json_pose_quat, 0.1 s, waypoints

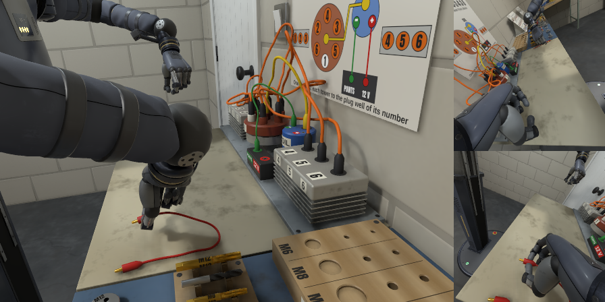R 314 -271 31, -31 2 -95, 3 100 1, 0, tips 18 35 106, 19 56 108, 7 43 66, -9 40 59, -21 40 53. L 394 242 142, -16 -6 -98, -34 94 0, 11, tips 17 -29 106, 18 -65 107, 7 -44 74, -10 -40 66, -22 -39 59. Base. Camera 372 -721 321, 18 91 -37, 98 -21 -6
{"right": {"position": [0.314, -0.271, 0.031], "rotation": [0.155, -0.017, -0.988, -0.007], "gripper": 0.000, "thumb": [0.018, 0.035, 0.106], "index": [0.019, 0.056, 0.108], "middle": [0.007, 0.043, 0.066], "ring": [-0.009, 0.040, 0.059], "little": [-0.021, 0.040, 0.053]}, "left": {"position": [0.394, 0.242, 0.142], "rotation": [0.087, 0.171, -0.981, 0.016], "gripper": 0.011, "thumb": [0.017, -0.029, 0.106], "index": [0.018, -0.065, 0.107], "middle": [0.007, -0.044, 0.074], "ring": [-0.010, -0.040, 0.066], "little": [-0.022, -0.039, 0.059]}, "base": [0.000, 0.000, 0.000]}

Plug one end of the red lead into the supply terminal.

{"right": {"position": [0.353, -0.246, 0.044], "rotation": [0.001, -0.038, -0.999, 0.000], "gripper": 0.001, "thumb": [0.019, 0.046, 0.099], "index": [0.021, 0.045, 0.101], "middle": [0.007, 0.045, 0.063], "ring": [-0.009, 0.041, 0.057], "little": [-0.021, 0.041, 0.051]}, "left": {"position": [0.393, 0.242, 0.142], "index": [0.017, -0.065, 0.107], "middle": [0.007, -0.044, 0.072], "ring": [-0.010, -0.040, 0.065], "little": [-0.021, -0.039, 0.059]}, "base": [0.000, 0.000, 0.001]}
